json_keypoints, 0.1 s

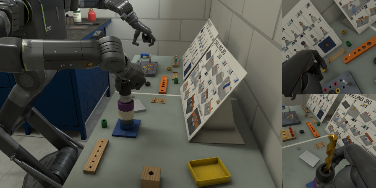R 438 -254 982, -32 35 -88, 73 68 0, 36, tips 15 20 124, 24 72 125, 6 71 125, -10 43 56, -22 42 51. L 432 272 971, 0 -1 -100, -100 0 0, 33, tips 15 -14 108, 16 -80 109, 6 -44 74, -10 -41 66, -22 -40 60. Base. Camera 595 -978 1334, -13 88 -46, 99 14 -1
{"right": {"points": [476.5, -296.6, 1086.9, 417.1, -273.3, 981.5, 458.2, -235.1, 981.7], "thumb": [15.0, 20.2, 124.4], "index": [23.6, 72.0, 125.4], "middle": [6.3, 70.6, 124.9], "ring": [-10.5, 42.8, 55.8], "little": [-22.1, 41.9, 50.8]}, "left": {"points": [432.0, 273.1, 1091.1, 405.6, 272.5, 971.1, 458.2, 272.4, 971.1], "thumb": [15.2, -14.1, 107.8], "index": [16.1, -79.8, 108.8], "middle": [6.3, -43.6, 74.3], "ring": [-9.9, -40.7, 65.6], "little": [-21.6, -39.5, 59.7]}, "base": [0.0, 0.0, 0.000]}

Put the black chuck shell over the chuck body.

{"right": {"points": [477.1, -296.9, 1082.9, 423.1, -268.5, 977.5, 453.5, -240.4, 977.7], "thumb": [16.5, 36.4, 121.3], "index": [22.4, 63.1, 123.5], "middle": [6.2, 63.8, 123.0], "ring": [-10.7, 43.0, 55.8], "little": [-21.3, 41.1, 51.4]}, "left": {"points": [431.9, 273.3, 1091.1, 405.4, 272.6, 971.1, 458.2, 272.6, 971.0], "thumb": [15.2, -14.0, 107.8], "index": [16.1, -79.9, 108.8], "middle": [6.3, -44.1, 74.6], "ring": [-9.9, -40.7, 65.0], "little": [-21.5, -39.5, 59.8]}}
